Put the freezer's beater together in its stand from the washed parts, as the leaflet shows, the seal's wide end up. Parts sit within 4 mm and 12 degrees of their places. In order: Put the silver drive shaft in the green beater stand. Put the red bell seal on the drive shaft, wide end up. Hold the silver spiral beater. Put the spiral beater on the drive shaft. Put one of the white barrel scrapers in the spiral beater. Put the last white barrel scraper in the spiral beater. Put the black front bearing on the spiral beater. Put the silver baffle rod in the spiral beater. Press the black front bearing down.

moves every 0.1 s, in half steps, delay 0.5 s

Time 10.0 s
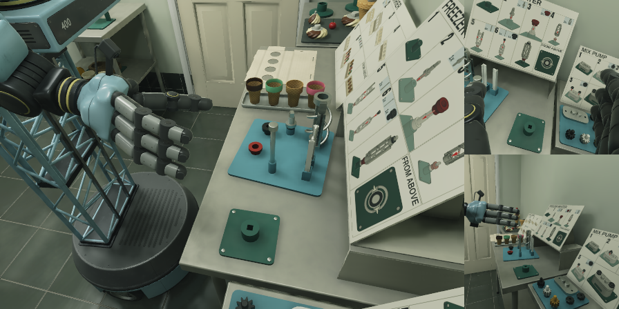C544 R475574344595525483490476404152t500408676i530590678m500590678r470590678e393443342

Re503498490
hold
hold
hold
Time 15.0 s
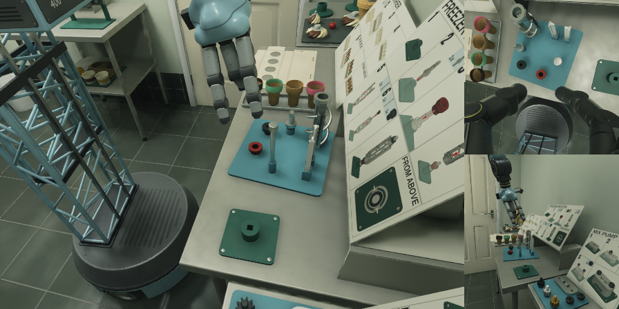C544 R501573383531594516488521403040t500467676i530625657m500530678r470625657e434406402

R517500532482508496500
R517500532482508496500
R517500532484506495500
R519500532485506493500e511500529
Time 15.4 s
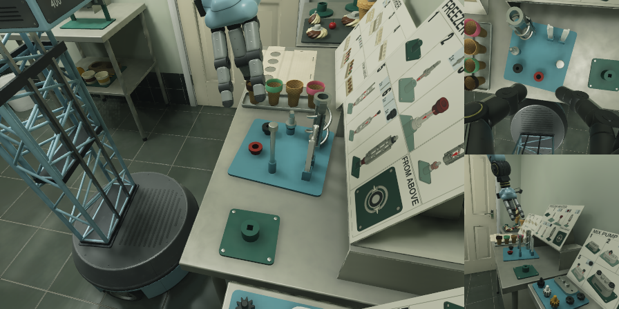C544 R506572390528596501480507402040t500467676i530625657m500530678r470625657e439404418

R517500530485506491500e509500515
R517500532485504489500e504500496
R515502532487504487500e502504478
R514502527492504483500e500506454
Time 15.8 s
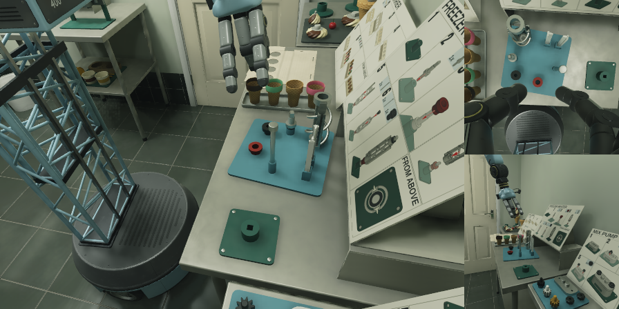C544 R509572396530595489475497403040t500467676i530625657m500530678r470625657e441404429

R514502525494502477500e501510440
R512502521499502472500e505514428
R512500521505500468500e505518422
R508500517509500471500e505520424
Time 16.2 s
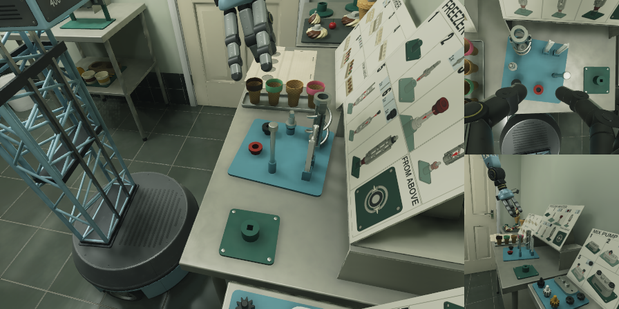C544 R513572403536591478471489405040t500467676i530625657m500530678r470625657e442404430

R505500511508500477500
R501502506505500486500
R502500502503498492500
hold
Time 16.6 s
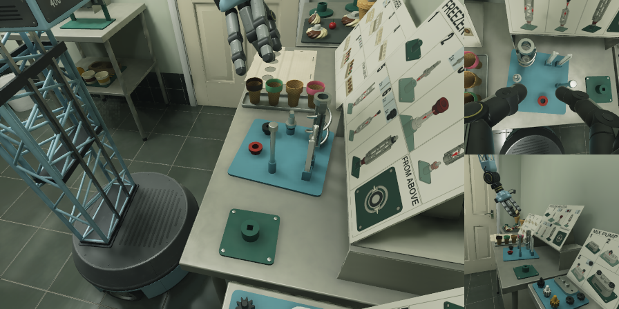C544 R516573407547584474468489406040t500467676i530625657m500530678r470625657e443406421

hold
hold
hold
R502516502
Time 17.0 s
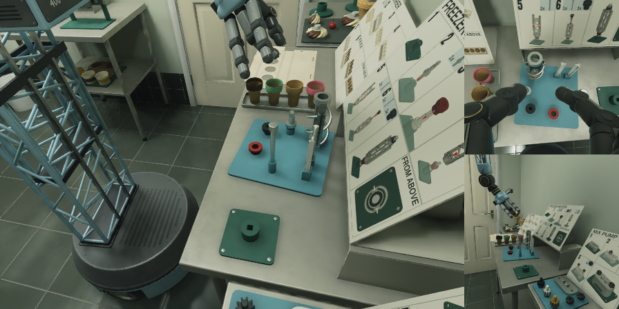C544 R518572410560577478466499406040t500467676i530625657m500530678r470625657e444409410

R505534507498496498500
R509558511499494494500
R513574513497492492500
R515594515497490490500e597598489
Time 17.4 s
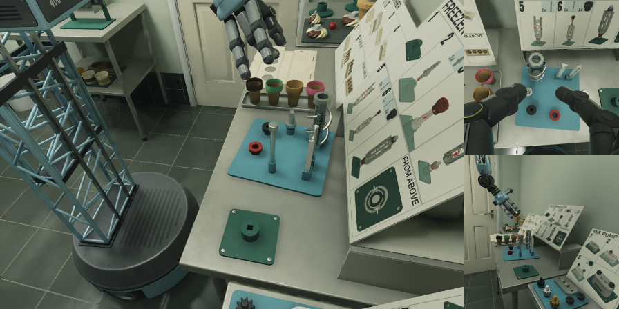C544 R518572410561576479467500406040t500467676i530625657m500530678r470625657e444409409

R516606520497488488500e612610526
R518614522497490486500e615618557
R516610522497490488500e606622572
R512596517497490490500e582612550
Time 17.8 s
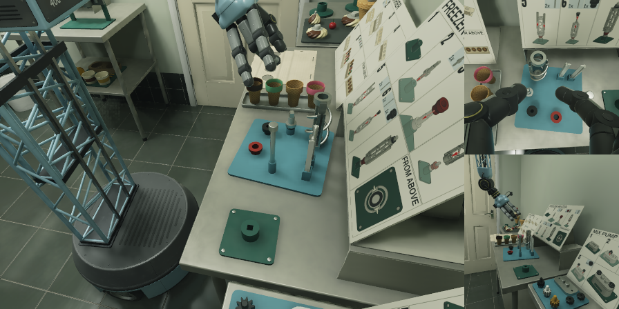C544 R519580411563575480470500405040t500467676i530625657m500530678r470625657e454419404

R511580513497492492500e560598522
R507558507499496492500e538576501
R506538505e524552502
R502520504
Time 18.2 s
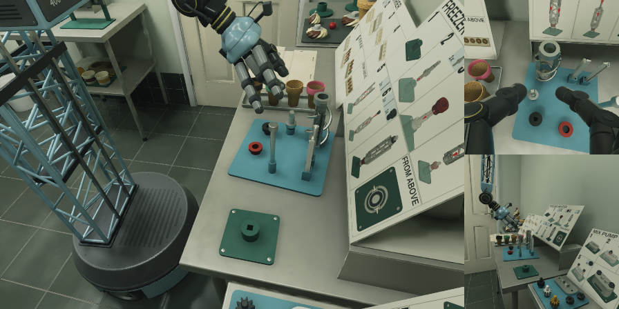C544 R522599414569570483476500403040t500467676i530625657m500530678r470625657e471436408

hold
hold
hold
R504512500
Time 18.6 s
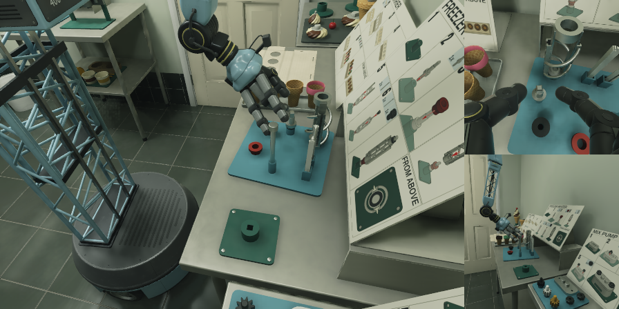C544 R525616417575565486482500402040t500467676i530625657m500530678r470625657e485458414

R508526501
R512536499
R514534497500498498500
R514534497
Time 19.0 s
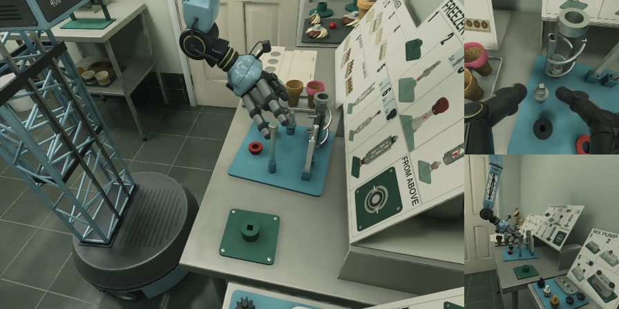C544 R525618418575565486482500402040t500467676i530625657m500530678r470625657e485459415

R514532497
R512530499
R510524499
R506514499
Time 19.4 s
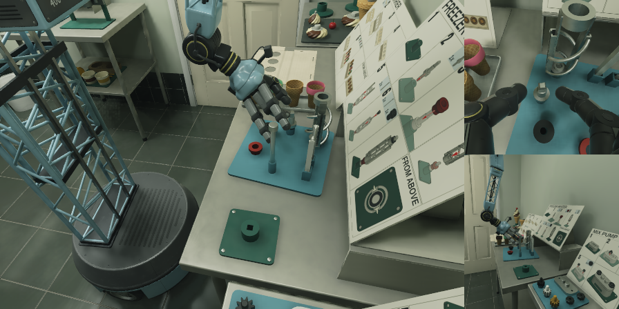C544 R527622418575565486482500402040t500467676i530625657m500530678r470625657e487463414

hold
hold
hold
Rt500504500m500497500
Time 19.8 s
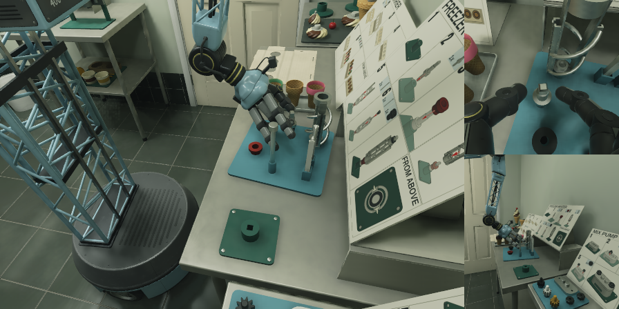C544 R530630417576564487482500402040t500467676i530625657m500530678r470625657e490472413

Rt500505500m500496500
Rt500505500m500496500
Rt500505500m500496500
Rt500505500m500496500
Rt500505500m500496500
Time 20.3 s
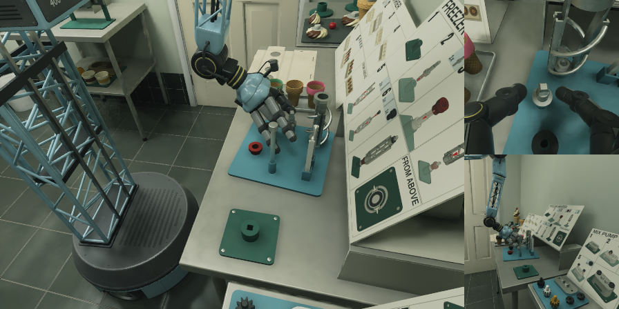C544 R530631417576564487482500402040t500467676i530625657m500530678r470625657e490472413

Rt500505500m500496500
Rt500505500m500496500
Rt500505500m500496500
Rt500505500m500496500
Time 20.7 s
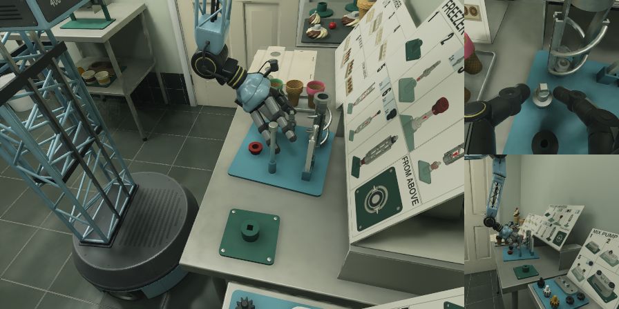C544 R530631417576564487482500402030t500472676i530625657m500526678r470625657e490472413

Rt500505500m500499500
Rt500505498i500499501m500492497r500499501
Rt500515493i500496504m500475489r500496504
Rt500524488i500492506m500461479r500492506
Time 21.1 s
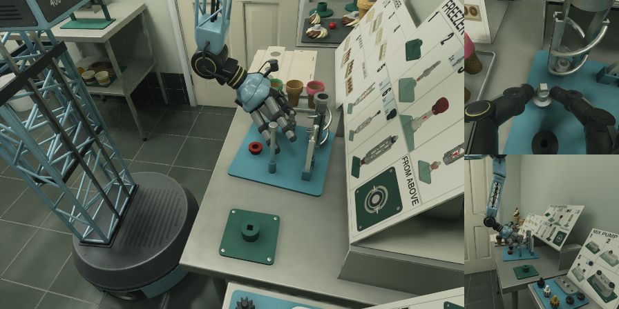C544 R530631417576564487482500402020t500478676i530625657m500521678r470625657e490472413

R500494500t500526486i500492507m500459476r500492507
R500482500t500526486i500492506m500458476r500492506
R500468500t500526487i500492506r500492506
R498458500i500492506r500492506
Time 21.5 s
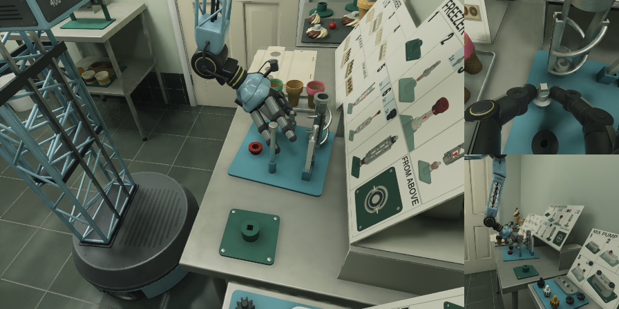C544 R530631417576564487482500402015t500481676i530625657m500520678r470625657e490472413

R498458500
R500466500e489464511
R500480500e495478514
Ri500499500r500499500e497490508
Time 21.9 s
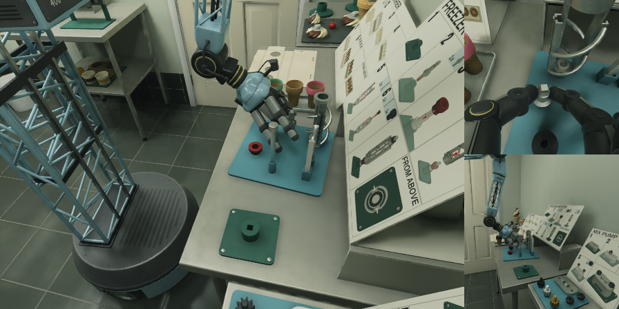C544 R531629417576564487482500402012t500483675i530614666m500518677r470614666e489469413

hold
hold
Ri500495503r500495503
R500496500i500493504r500493504
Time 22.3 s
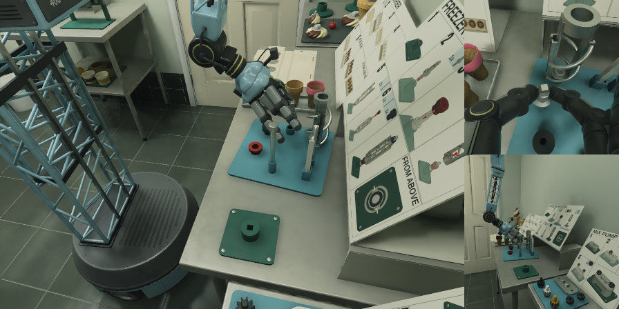C544 R530622417576564487482500402012t500483675i530609670m500518677r470609670e487463414

R500482500
R500462500
R498436498i500497501r500497501
R496416496
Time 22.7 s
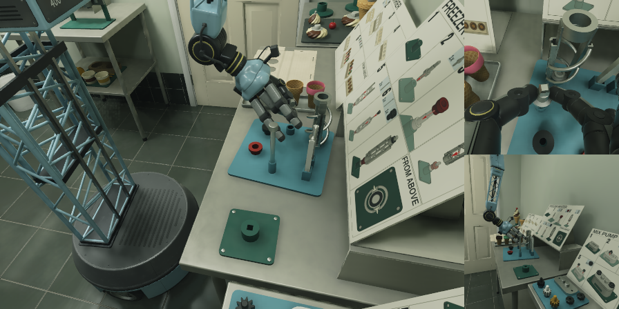C544 R530621417576564487482500402012t500483675i530607670m500518677r470607670e486462415

R495398489500502500500i500497501r500497501
R493388483i500497501r500497501
R489384471500502502500
R484386458500504502500
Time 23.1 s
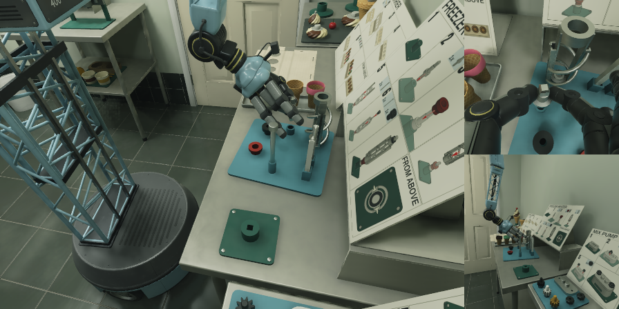C544 R531618417576564487482500402012t500483675i530601674m500518677r470601674e485458415

R475400440498506500500e417406490
R471422425498506500500e425426481
R464454406500508500500e443456461
R460484392500510500500
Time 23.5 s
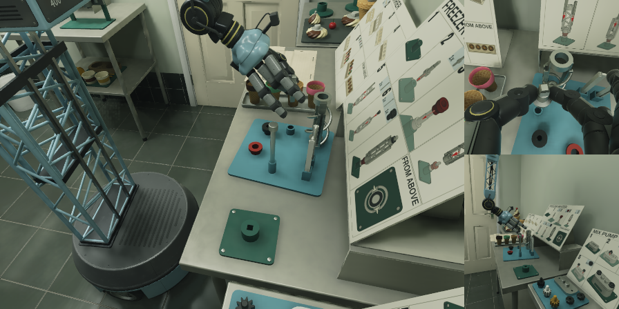C544 R529596415576564486481500402012t500483675i530596676m500518677r470596676e470433414

R456512388500510502500
R458532390500510502500
R460544394500510500500
R457552396498510500500
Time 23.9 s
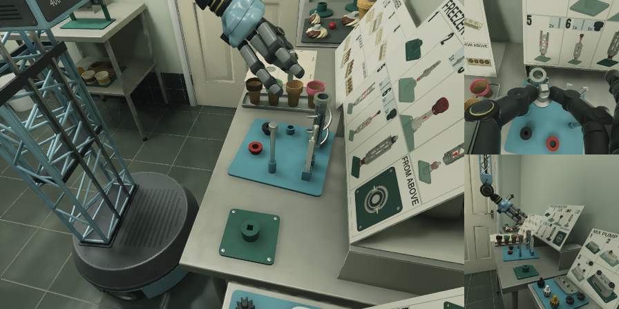C544 R524577402575564482478499403012t500483675i530595676m500518677r470595676e455417410

R459558400498508500500e513556425
R461564404498508500500e513562427
R462570406500508500500e513568425
R464574408500510500500e511574425
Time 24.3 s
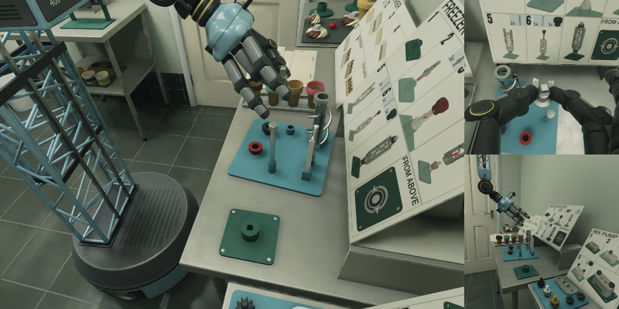C544 R516580380572565477471499404012t500483675i530595676m500518677r470595676e452421395

R466580415500508502500e511578429
R467584423500508502500
R472576433
R477566444498506500500
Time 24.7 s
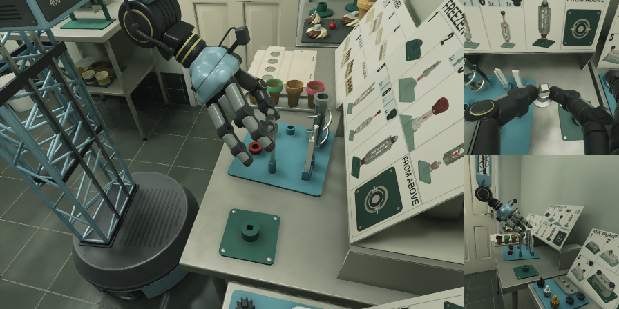C544 R507593359571565473466498406012t500483675i530595676m500518677r470595676e455434380

R484548460
R488534477500504500500
R495516489
R498506496
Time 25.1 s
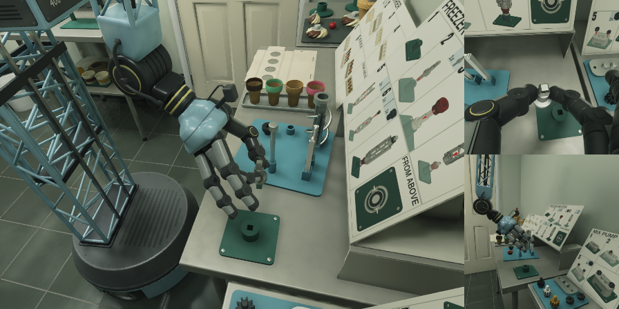C544 R501607344569565470461498408012t500483675i530595676m500518677r470595676e456446369

hold
hold
hold
R498500500
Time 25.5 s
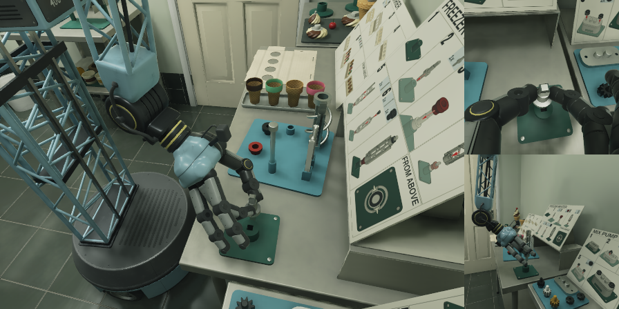C544 R498619335568565467458498409012t500483675i530595676m500518677r470595676e456458360

R498504500
R496508500
R496510500498500500500
R496510500
R496510500
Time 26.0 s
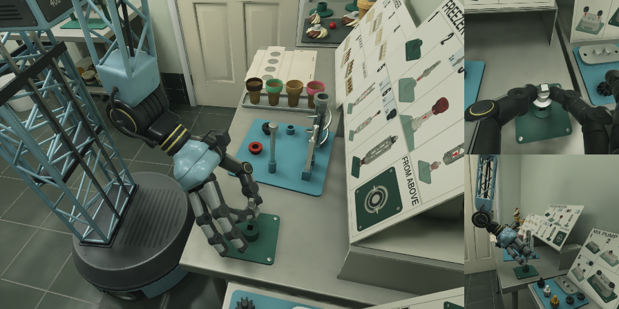C544 R498619334568565467458498409012t500483675i530595676m500518677r470595676e456458360

R496510500
R496510500
R498510500
R498510500500500502500
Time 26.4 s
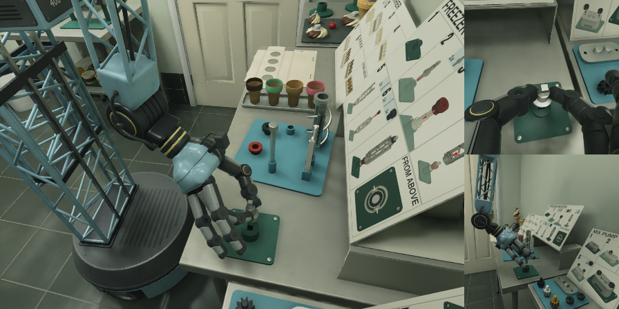C544 R497621334568565467458497409012t500483675i530595676m500518677r470595676e457460359

R500512502
R500512502e508512503
R500510500e506514501
R500510498e506512501
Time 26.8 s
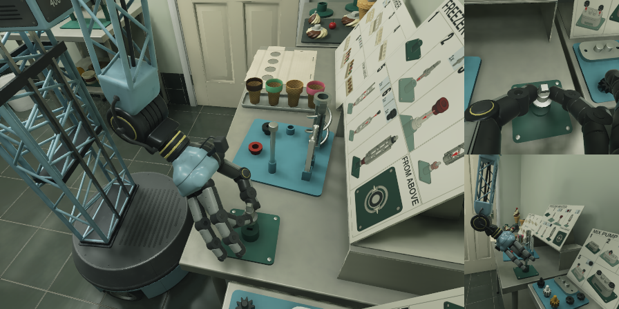C544 R496623334568565466458497409012t500483675i530595676m500518677r470595676e457462358

R500510500
R500512500
R500510500t500525488i500499500m500457475r500499500
R498510500
